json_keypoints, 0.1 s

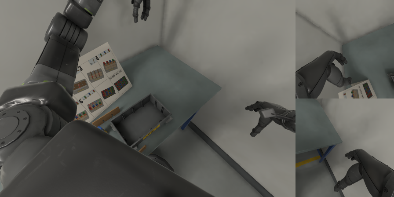R 422 -247 1031, 0 0 -100, 99 16 0, 96, tips 15 -12 123, 21 106 124, 4 106 125, -13 107 122, -28 104 102. L 546 331 1250, -19 7 -98, -98 2 19, 49, tips 15 -14 125, 24 -76 126, 6 -79 125, -10 -40 66, -21 -39 59. Base. Head 28 56. Camera 55 34 1475, 49 26 -83, 47 -88 0
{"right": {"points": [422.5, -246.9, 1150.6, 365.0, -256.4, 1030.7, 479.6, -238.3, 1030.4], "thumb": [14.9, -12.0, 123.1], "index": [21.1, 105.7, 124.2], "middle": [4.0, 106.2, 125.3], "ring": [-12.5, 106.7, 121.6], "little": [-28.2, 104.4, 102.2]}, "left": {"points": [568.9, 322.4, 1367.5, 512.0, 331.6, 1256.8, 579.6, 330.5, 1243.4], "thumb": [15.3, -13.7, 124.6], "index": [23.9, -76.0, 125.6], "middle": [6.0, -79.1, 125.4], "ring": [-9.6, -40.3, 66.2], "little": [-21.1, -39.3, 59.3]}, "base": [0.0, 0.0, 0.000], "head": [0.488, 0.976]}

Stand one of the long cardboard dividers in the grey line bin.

{"right": {"points": [422.7, -247.4, 1150.2, 365.2, -256.7, 1030.3, 479.8, -238.7, 1030.1]}, "left": {"points": [561.1, 374.8, 1347.0, 503.3, 389.3, 1239.6, 553.0, 387.1, 1225.1], "thumb": [15.3, -22.6, 124.6], "index": [23.9, -70.1, 125.6], "middle": [6.0, -67.1, 125.4], "ring": [-9.7, -40.3, 66.1], "little": [-20.9, -39.3, 59.2]}}
